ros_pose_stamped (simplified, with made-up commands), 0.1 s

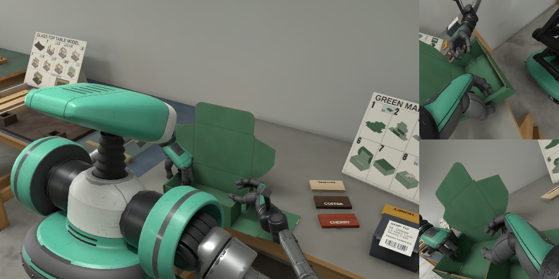R 485 -84 884, 3 97 -23, 99 0 13, 34, tips 12 22 124, 24 71 126, 6 71 125, -10 40 66, -21 39 60. L 449 122 856, -1 17 -99, -8 98 17, 21, tips 16 -34 123, 23 -70 125, 7 -70 125, -10 -41 63, -21 -39 57. Base. Camera -417 -610 1629, 72 50 -48, 56 -83 -2
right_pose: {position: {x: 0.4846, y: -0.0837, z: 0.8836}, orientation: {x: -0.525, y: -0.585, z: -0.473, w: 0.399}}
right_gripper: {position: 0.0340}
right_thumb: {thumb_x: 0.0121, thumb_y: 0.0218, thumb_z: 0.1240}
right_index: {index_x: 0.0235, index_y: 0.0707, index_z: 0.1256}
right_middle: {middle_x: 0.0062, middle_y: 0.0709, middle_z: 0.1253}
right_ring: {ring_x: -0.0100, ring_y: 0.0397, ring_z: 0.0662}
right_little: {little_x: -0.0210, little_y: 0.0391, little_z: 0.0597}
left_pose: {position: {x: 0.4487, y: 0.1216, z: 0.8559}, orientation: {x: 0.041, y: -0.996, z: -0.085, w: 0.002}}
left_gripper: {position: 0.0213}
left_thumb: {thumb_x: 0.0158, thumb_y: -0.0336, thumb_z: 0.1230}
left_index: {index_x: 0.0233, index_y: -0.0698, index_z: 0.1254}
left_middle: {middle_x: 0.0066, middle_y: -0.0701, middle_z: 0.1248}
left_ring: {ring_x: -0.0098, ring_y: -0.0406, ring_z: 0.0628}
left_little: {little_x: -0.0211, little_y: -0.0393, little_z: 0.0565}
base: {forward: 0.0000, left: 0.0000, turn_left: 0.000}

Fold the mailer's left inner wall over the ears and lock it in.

right_pose: {position: {x: 0.4827, y: -0.0815, z: 0.8752}, orientation: {x: -0.519, y: -0.587, z: -0.479, w: 0.395}}
right_gripper: {position: 0.0353}
right_thumb: {thumb_x: 0.0084, thumb_y: 0.0209, thumb_z: 0.1238}
right_index: {index_x: 0.0235, index_y: 0.0701, index_z: 0.1256}
right_middle: {middle_x: 0.0060, middle_y: 0.0707, middle_z: 0.1253}
right_ring: {ring_x: -0.0104, ring_y: 0.0400, ring_z: 0.0663}
right_little: {little_x: -0.0207, little_y: 0.0391, little_z: 0.0596}
left_pose: {position: {x: 0.4482, y: 0.1237, z: 0.8540}, orientation: {x: 0.040, y: -0.996, z: -0.085, w: 0.003}}
left_gripper: {position: 0.0037}
left_thumb: {thumb_x: 0.0163, thumb_y: -0.0396, thumb_z: 0.1216}
left_index: {index_x: 0.0234, index_y: -0.0633, index_z: 0.1242}
left_middle: {middle_x: 0.0060, middle_y: -0.0656, middle_z: 0.1238}
left_ring: {ring_x: -0.0099, ring_y: -0.0409, ring_z: 0.0622}
left_little: {little_x: -0.0208, little_y: -0.0398, little_z: 0.0560}
base: {forward: -0.0001, left: 0.0000, turn_left: 0.000}
